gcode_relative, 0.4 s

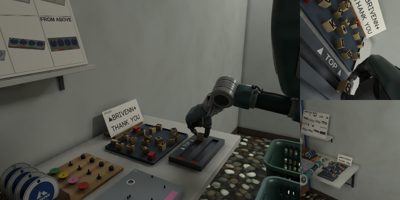R 336 -383 44, -6 -43 -90, 99 -11 -2, 10, tips 15 29 124, 15 63 125, 6 45 63, -10 42 56, -22 41 51. Base. Camera 87 390 412, 49 -83 -29, -87 -50 -3

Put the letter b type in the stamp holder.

G91 G1 X2.2 Y-2.1 Z-1.1 A-0.2 B-0.6 C0.0 S0.0
